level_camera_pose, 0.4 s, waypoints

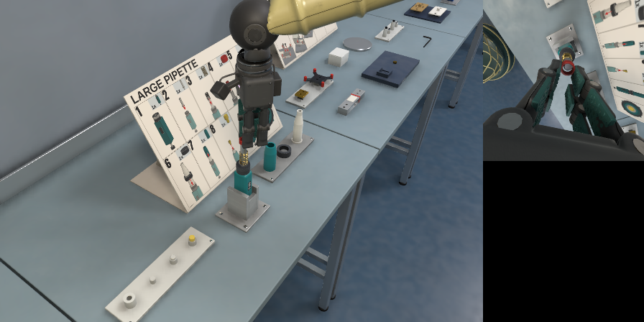R 23 531 710, 0 100 0, -23 0 97, 18. Camera 1554, 0 65 76, 100 0 0
R506633427500600500477500597018

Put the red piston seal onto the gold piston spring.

R506633428500600500477500597013
